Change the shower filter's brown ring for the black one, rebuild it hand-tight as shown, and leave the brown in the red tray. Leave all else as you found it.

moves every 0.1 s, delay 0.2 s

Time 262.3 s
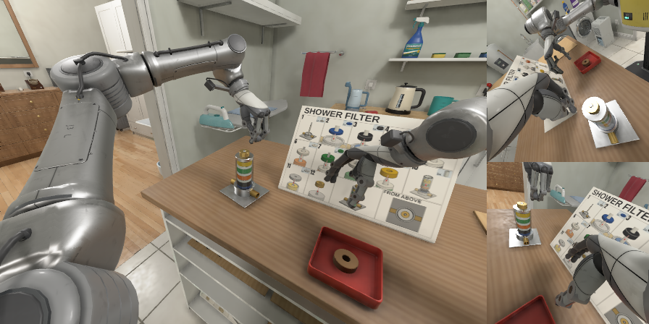C529 R563571344470595501495498600080t511503634i526599636m507600636r489543571e632552257 L509556390500600498417502555000t524426618i526450632m506445632r489456566e428513347 E535528

R476500508503511514500 L497495493500482500500i501471506
R475500508503511514500 L496496493500481500500i501473506
R475500509503511515500 L497497493500481499500i502471507
R475501509503511515500 L497498494500482499500
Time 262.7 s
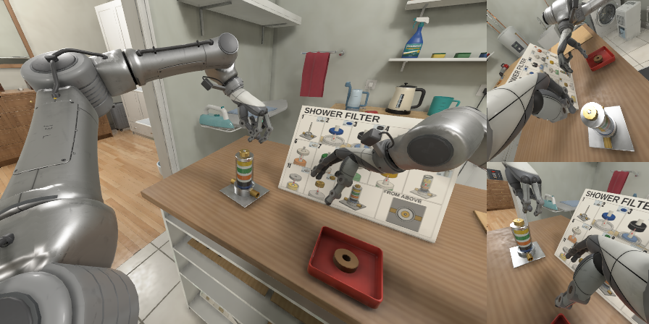C529 R553571348454588509510495599083t510501634i526600636m507601636r489543571e630555259 L508555388500600498406501535000t524426616i525451629m507421636r489457571e420511343 E535528

R475502509503511514500 L497499494501482500500i501473507e486498490
R475502508503511514500 L497498494501482500500i501472507
R476502508503512514500 L497498494500482500500i502471507
R476502509504512514500e485521513 L496499495500482499500i501473507
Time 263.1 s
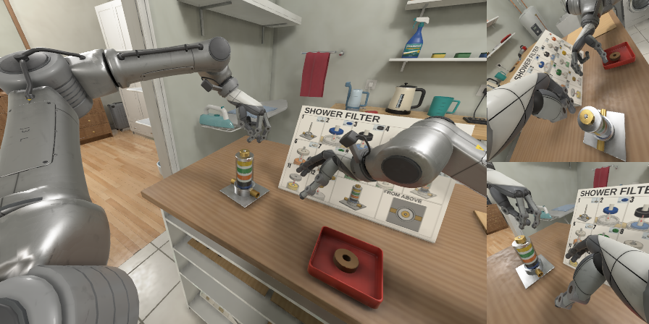C529 R540571353438575522528495596083t510501634i526600636m507601636r489543571e627560263 L507554386501600499400501505000t524426616i525451629m507421636r489457571e413511339 E535528

R476503511505512513500 L497499494500482500500
R477503512506512513500 L496499494501481500500i502471507
R477504512506512512500 L497498493501481500500i501473506
R477507513507512511500 L497499493500482500500e492499494
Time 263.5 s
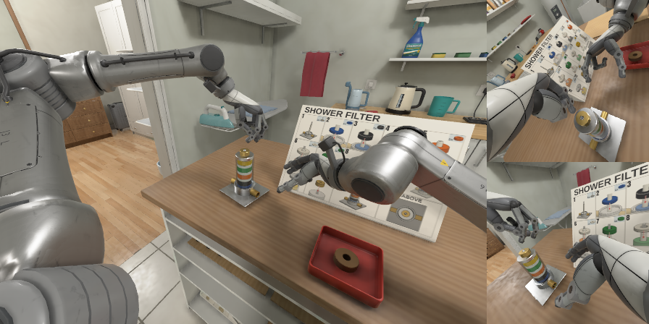C529 R530572359430561537544497590083t510501634i526600636m507601636r489543571e621567268 L505554385502600498402501480000t524426616i525451629m507421636r489457571e407511335 E535528

R476508515508512511500 L497500494500482500500i501472507
R475510518508512511500 L497500494500482500500i502471507
R474513520505510508500e467520516 L497500494500482500500i501472507
R472515522503506504500e472498518 L498500495500482500500
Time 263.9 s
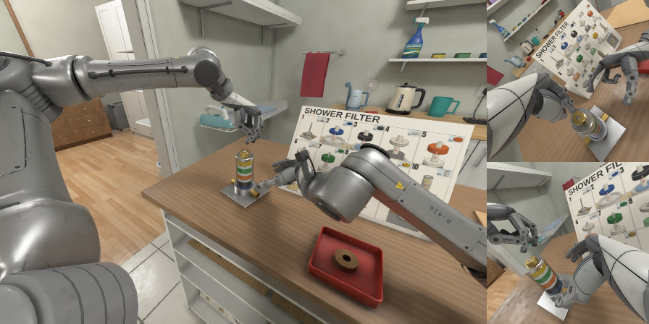C529 R520574366428544553558498581083t510501634i526600636m507601636r489543571e612578274 L504554383502600499411501454000t524426616i525451628m507421636r489457571e403512332 E535528

R473514521502503502500e478481519 L498502496501483500500i502471507
R476513519e481474518 L499503497501484500500i501473507
R481510516e483480515 L500503498500487500500i501472507
R486507512 L501502498500490500500i502471507
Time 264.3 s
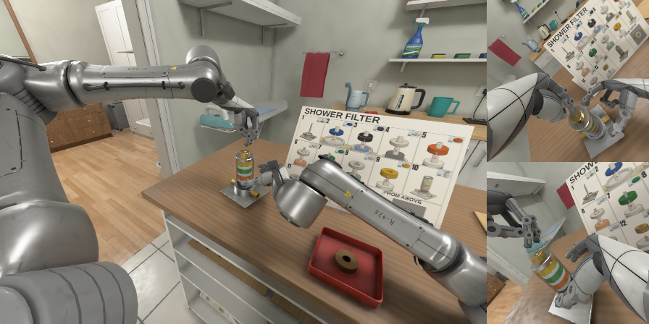C529 R509580375429537560564499576083t510501634i526600636m507601636r489543571e601580281 L503556382502600500425502434000t524426616i525451628m507421636r489457571e401513331 E535528

R493504507 Li501473507
R497501502 L501499498500498500500i501472507
Li502471507
L500499498i501473507
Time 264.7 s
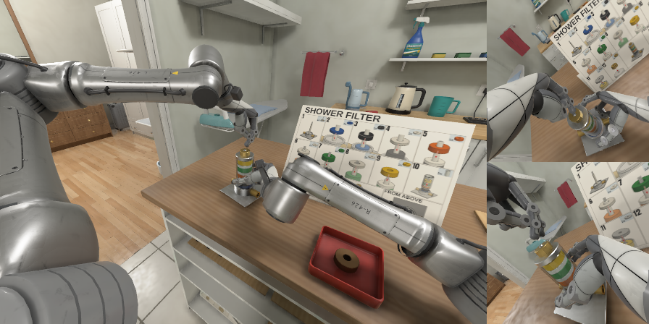C529 R503583380430537560565499576083t510501634i526600636m507601636r489543571e595575285 L503556382502600500433502425000t524426616i525451629m507421636r489457571e402513331 E535528

Li501472507
Li502471507
Li501473507
Li501472507
Li502471507
Li501473507
Li501472507
Li502471507
Li501473507
hold
Li502471507
Li501473507
hold
Li502471507
Li501473507
hold
Li502471507
Li501473506
hold
Li502471507
Li501472507
hold
Li502471507
Li501473507
Li501472507
Li502471507
Li501473507
Li501472507
Li502471507
Li501473507
Li501472507
Li502471507
Li501473507
Li501472507
Li502471507
Li501473507
Li501472507
Li502471507
Li501473507
hold
Li502471507
Li501473507
hold
Li502471507
Li501473507
hold
Li502471507
Li501473507
hold
Li501471507
Li501473507
hold
Li501471507
Li501473506
hold
Li502471507
Lt490552518i501472507
Lt494526517i497508494
Lt492540519i496508493
Lt492539517i497508493
Lt492538517
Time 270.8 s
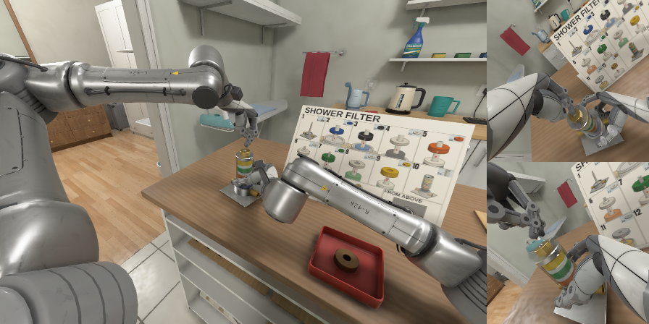C529 R503583380430538560565498576083t510501634i526600636m507601636r489543571e595575285 L503556382502600500434501425000t524425616i524453627m507421636r489457571e402513331 E535528

Lt492538517i497506494
Lt492538517
hold
Li497506494
Lt492538517
hold
Lt492539517i497506494
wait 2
L500497498t492540519i503476511m500509500
L500495498t491543519i504473511m500505500
Lt491546519i504472510m500500499
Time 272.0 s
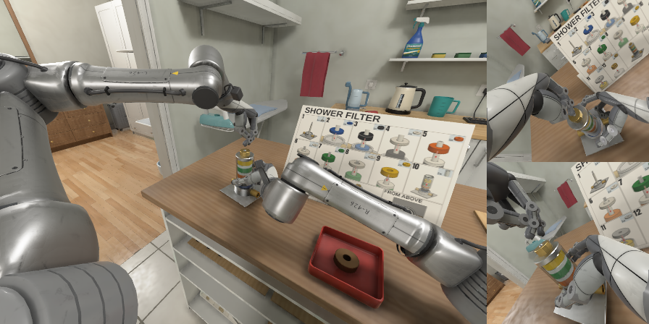C529 R503583380430538560565498576083t510501634i526600636m507601636r489543571e595575285 L503556382502600500434501425000t524427615i523456624m507421636r489457571e402513331 E535528

Lt491547518i501473506m500492499
Lt490552519i502465507m500490500
Lt490553519i503463507m500489500
Lt488561520i503461508m500489501
